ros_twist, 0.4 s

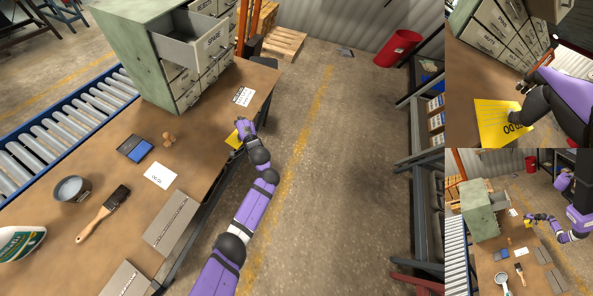R 662 185 32, 40 36 -84, 62 57 54, 47, tips 15 17 122, 21 79 123, 4 79 123, -12 80 120, -28 81 106. Base. Camera 257 33 619, 42 24 -87, 50 -86 0

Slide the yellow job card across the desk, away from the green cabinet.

twist: {linear: {x: 0.000, y: -0.003, z: 0.051}, angular: {x: 0.01, y: -0.02, z: 0.00}}
gripper: {position: 0.056}
thumb: {thumb_x: 0.000, thumb_y: 0.000, thumb_z: 0.000}
index: {index_x: 0.000, index_y: 0.000, index_z: 0.000}
middle: {middle_x: 0.000, middle_y: 0.000, middle_z: 0.000}
ring: {ring_x: 0.000, ring_y: 0.000, ring_z: 0.000}
little: {little_x: 0.000, little_y: 0.000, little_z: 0.000}
cmd_vel: {linear: {x: 0.000, y: 0.000}, angular: {z: 0.000}}
